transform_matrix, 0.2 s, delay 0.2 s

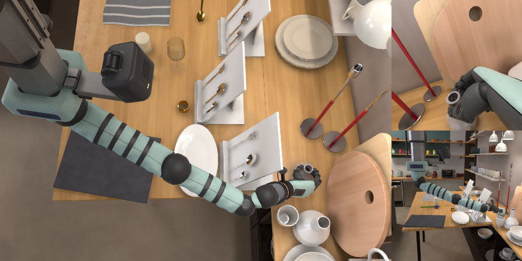R 794 11 77, 21 79 -57, 97 -25 2, 28, tips 15 26 124, 22 69 126, 5 69 125, -11 40 63, -27 38 57. Base. Camera 457 -407 1387, -6 36 -93, 99 16 0
matrix: 0.122 0.969 0.215 0.794 0.562 -0.246 0.790 0.011 0.818 0.024 -0.575 0.077; gripper: 0.028; thumb: 0.015 0.026 0.124; index: 0.022 0.069 0.126; middle: 0.005 0.069 0.125; ring: -0.011 0.040 0.063; little: -0.027 0.038 0.057
base: 0.000 0.000 0.000

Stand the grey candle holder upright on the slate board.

matrix: 0.122 0.969 0.215 0.797 0.562 -0.246 0.790 0.009 0.818 0.025 -0.575 0.096; gripper: 0.013; thumb: 0.017 0.048 0.117; index: 0.021 0.056 0.123; middle: 0.005 0.060 0.122; ring: -0.011 0.040 0.058; little: -0.027 0.038 0.055
